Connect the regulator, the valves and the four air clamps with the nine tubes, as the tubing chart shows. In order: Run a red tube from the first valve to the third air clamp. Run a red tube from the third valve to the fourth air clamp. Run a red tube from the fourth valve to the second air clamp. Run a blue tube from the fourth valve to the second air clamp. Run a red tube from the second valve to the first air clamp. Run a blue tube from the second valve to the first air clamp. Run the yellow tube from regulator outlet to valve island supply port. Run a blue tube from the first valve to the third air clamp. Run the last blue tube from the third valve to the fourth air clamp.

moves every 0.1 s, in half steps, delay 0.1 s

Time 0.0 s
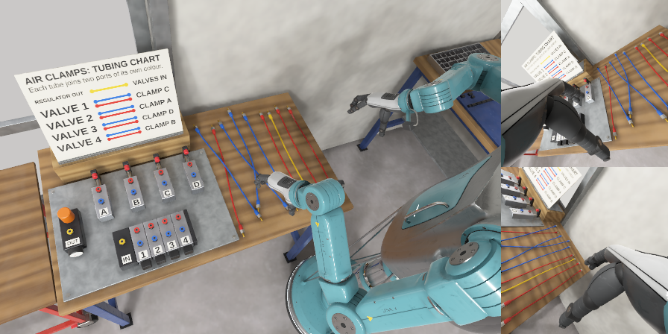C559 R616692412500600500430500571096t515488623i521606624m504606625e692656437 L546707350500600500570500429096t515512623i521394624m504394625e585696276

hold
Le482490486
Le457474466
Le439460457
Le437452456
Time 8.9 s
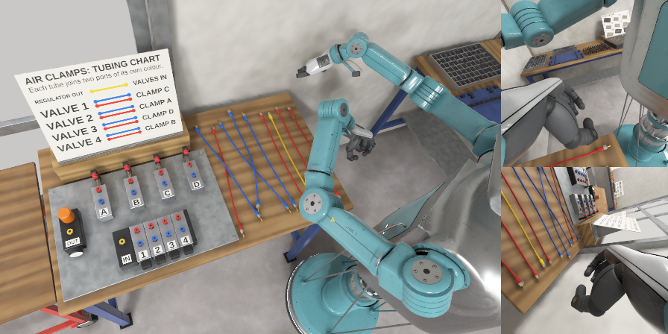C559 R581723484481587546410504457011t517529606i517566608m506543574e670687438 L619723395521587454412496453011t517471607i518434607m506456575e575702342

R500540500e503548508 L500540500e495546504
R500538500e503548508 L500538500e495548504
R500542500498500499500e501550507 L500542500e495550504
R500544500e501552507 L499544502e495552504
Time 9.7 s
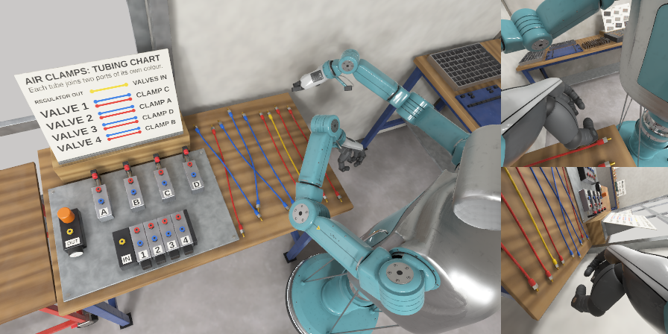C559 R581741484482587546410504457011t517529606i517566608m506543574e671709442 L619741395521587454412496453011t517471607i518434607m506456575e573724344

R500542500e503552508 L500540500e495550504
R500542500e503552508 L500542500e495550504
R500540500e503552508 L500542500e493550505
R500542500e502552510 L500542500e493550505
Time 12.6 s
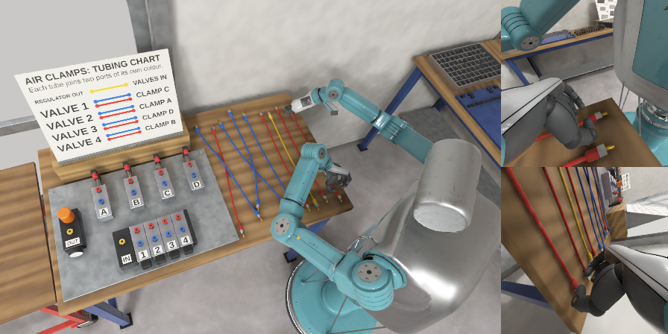C559 R581776488483587547408504461011t517529606i517566608m506543574e672741444 L621777390517587453408497460011t517471607i518434607m506456575e564750341

hold
hold
hold
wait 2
L500504500
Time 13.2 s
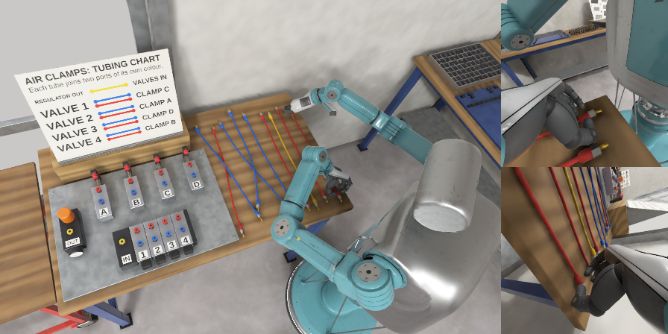C559 R581777489484587547408503461011t517529606i517566608m506543574e672741443 L621778390517587453408497461011t517471607i518434607m506456575e565751341

L500506500
L500508500
L500508500
L500510500
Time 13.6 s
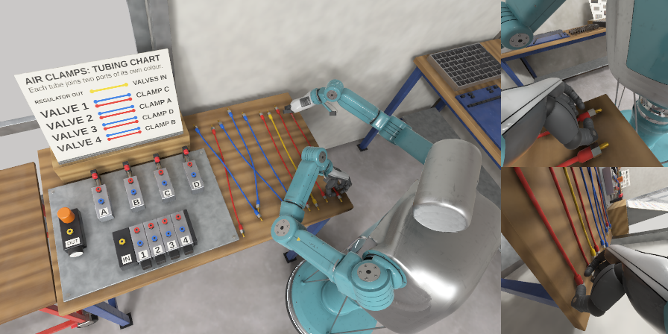C559 R581777489484587547408503461011t517529606i517566608m506543574e672741443 L621779390517587453408497461011t517471607i518434607m506456575e565751341

L500510500
L500508500
L500508500
L500508500
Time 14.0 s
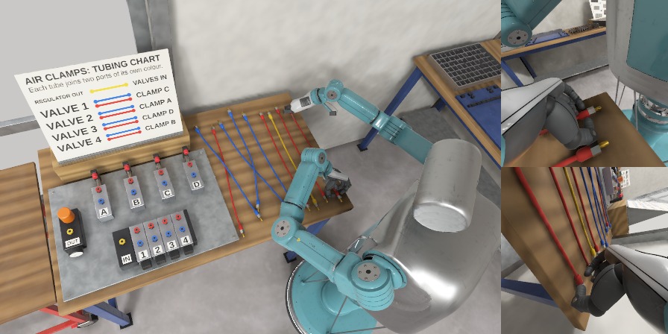C559 R581777489484587547408503461011t517529606i517566608m506543574e672741443 L621781390517587453408497461011t517471607i518434607m506456575e565752340

L500508500
L500508500
L500500500i500500501
hold
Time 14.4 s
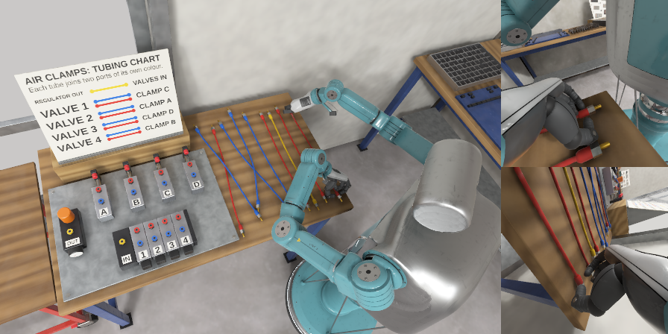C559 R582777489484587547408503461011t517529606i517566608m506543574e672741443 L621781390517587453408497461011t518472607i518434607m506457574e565752340

Li499500501
hold
hold
hold
R496510503 L500500500
